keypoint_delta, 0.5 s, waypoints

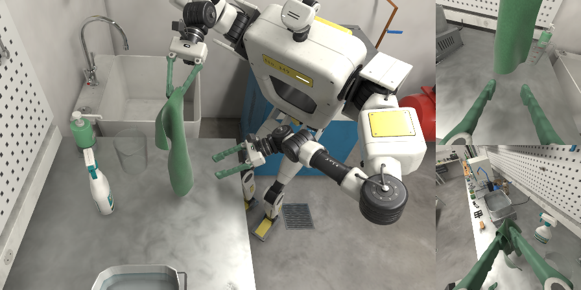R -79 532 663, -24 56 -80, -96 0 29, 2. L 70 847 677, -86 50 -12, -14 0 99, 60. Camera 969, 6 73 68, 100 -8 0

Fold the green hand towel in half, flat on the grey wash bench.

R500500500496500501504500499
